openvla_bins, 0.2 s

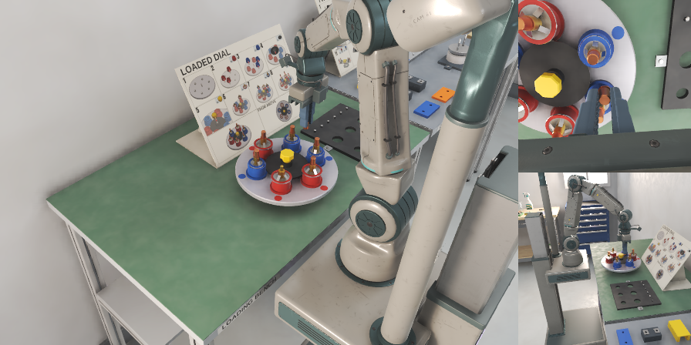R 128 -140 1292, 0 76 65, 66 -49 58, 12. Base. Camera 885, 0 -76 -64

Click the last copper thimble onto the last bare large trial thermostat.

109 151 94 128 128 128 0 128 128 128
